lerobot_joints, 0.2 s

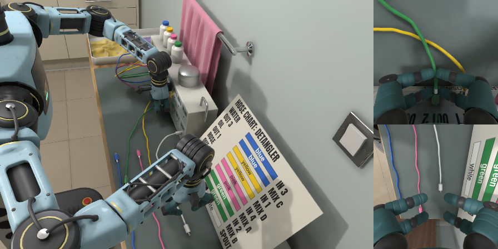R joints 75 82 -77 111 87 -89 29, 416 -384 911, 0 0 -100, 100 0 0, 24, tips 19 -20 109, 19 20 109, -19 20 109, -19 -20 109. L joints 75 31 -90 91 75 -81 -31, 492 106 818, 4 0 -100, 3 100 0, 1, tips 19 8 109, 19 -9 109, -19 -12 109, -19 12 109. Torso joints 660. Base. Camera 224 -723 1590, 31 65 -69, 93 -34 10
{"right_j1.pos": 74.6, "right_j2.pos": 82.1, "right_j3.pos": -76.5, "right_j4.pos": 111.1, "right_j5.pos": 87.3, "right_j6.pos": -89.0, "right_j7.pos": 28.8, "right_grip.pos": 22, "right_thumb_x.pos": 18.6, "right_thumb_y.pos": -20.0, "right_thumb_z.pos": 109.0, "right_index_x.pos": 18.6, "right_index_y.pos": 20.3, "right_index_z.pos": 109.3, "right_middle_x.pos": -18.6, "right_middle_y.pos": 20.3, "right_middle_z.pos": 108.9, "right_ring_x.pos": -18.6, "right_ring_y.pos": -20.3, "right_ring_z.pos": 109.3, "left_j1.pos": 75.4, "left_j2.pos": 31.2, "left_j3.pos": -90.4, "left_j4.pos": 90.8, "left_j5.pos": 75.3, "left_j6.pos": -81.2, "left_j7.pos": -30.8, "left_grip.pos": 1, "left_thumb_x.pos": 18.6, "left_thumb_y.pos": 7.6, "left_thumb_z.pos": 109.4, "left_index_x.pos": 18.6, "left_index_y.pos": -9.5, "left_index_z.pos": 109.2, "left_middle_x.pos": -18.6, "left_middle_y.pos": -11.9, "left_middle_z.pos": 108.9, "left_ring_x.pos": -18.6, "left_ring_y.pos": 12.3, "left_ring_z.pos": 108.9, "t1.pos": 660.4, "forward.pos": 0.0, "left.pos": 0.0, "turn_left.pos": 0.0}

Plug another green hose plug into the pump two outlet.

{"right_j1.pos": 74.6, "right_j2.pos": 81.9, "right_j3.pos": -76.6, "right_j4.pos": 110.8, "right_j5.pos": 87.2, "right_j6.pos": -89.0, "right_j7.pos": 28.7, "right_grip.pos": 22, "right_thumb_x.pos": 18.6, "right_thumb_y.pos": -20.4, "right_thumb_z.pos": 109.0, "right_index_x.pos": 18.6, "right_index_y.pos": 20.8, "right_index_z.pos": 108.8, "right_middle_x.pos": -18.6, "right_middle_y.pos": 20.6, "right_middle_z.pos": 108.8, "right_ring_x.pos": -18.6, "right_ring_y.pos": -20.9, "right_ring_z.pos": 108.6, "left_j1.pos": 75.5, "left_j2.pos": 30.4, "left_j3.pos": -90.2, "left_j4.pos": 88.8, "left_j5.pos": 75.6, "left_j6.pos": -81.2, "left_j7.pos": -31.8, "left_grip.pos": 0, "left_thumb_x.pos": 18.6, "left_thumb_y.pos": -0.4, "left_thumb_z.pos": 103.5, "left_index_x.pos": 18.6, "left_index_y.pos": 3.2, "left_index_z.pos": 100.4, "left_middle_x.pos": -18.6, "left_middle_y.pos": -1.1, "left_middle_z.pos": 101.1, "left_ring_x.pos": -18.6, "left_ring_y.pos": 1.8, "left_ring_z.pos": 101.0, "t1.pos": 660.4, "forward.pos": 0.2, "left.pos": 0.0, "turn_left.pos": 0.0}
